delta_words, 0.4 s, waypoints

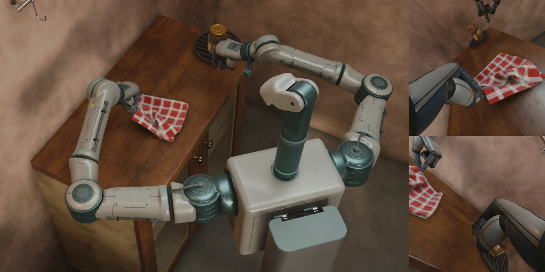R 58 1346 1341, -32 93 18, -81 -37 46, 0, tips 22 45 80, 18 50 119, 6 37 88, -8 32 78, -20 32 71. L -207 1382 1186, 3 100 7, -40 7 -91, 0, tips 15 -40 123, 17 -54 121, 7 -34 71, -8 -29 64, -17 -31 56. Camera 2358, 1 79 61, 100 -1 0

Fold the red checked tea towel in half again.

R right 2 up 4 near 2 tipaway 1 ccw 4 tipleft 2t500501500i500499499m500500500r500500500l500500500 L left 10 up 30 near 5 tipaway 3 tipright 1 open 1t503475487i504520491m500500499r500500499l501500501
